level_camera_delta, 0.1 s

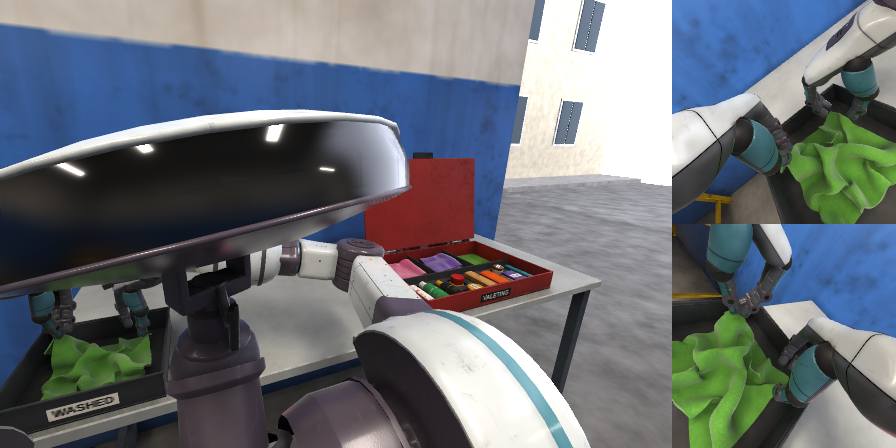R -481 467 688, -2 100 2, -80 -3 60, 38, tips 22 29 153, 30 87 155, 6 87 155. L -603 435 618, 7 100 4, 19 3 -98, 0, tips 22 -48 151, 30 -61 153, 6 -62 154. Base. Camera 1361, 1 28 96, 100 -2 0

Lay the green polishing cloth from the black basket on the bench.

R500517500500500500501t500500500i500500500m500499500 L500500501501502499500t501491497i499505498m501503499 B500500500
